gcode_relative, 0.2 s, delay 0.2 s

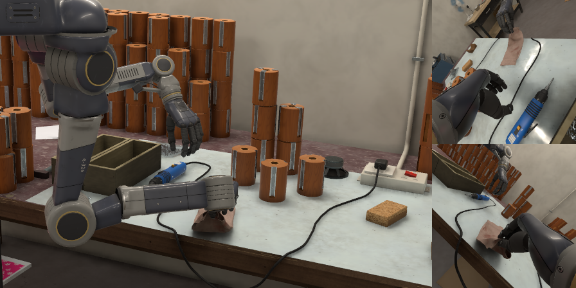R 425 -56 72, 21 44 -87, 39 78 49, 0, tips 15 40 126, 22 53 126, 4 50 127, -12 47 122, -28 48 109. L 470 294 112, 0 0 -100, -29 96 0, 40, tips 15 -19 125, 21 -74 126, 4 -74 125, -12 -75 122, -28 -77 109. Camera -196 -1437 718, 39 87 -30, 92 -40 4

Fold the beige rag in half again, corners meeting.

T1 G91 G1 X6.2 Y12.4 Z8.6 A-6.6 B3.3 C0.7 S0.0
T2 G91 G1 X0.0 Y0.0 Z0.0 A0.0 B0.0 C0.0 S40.1
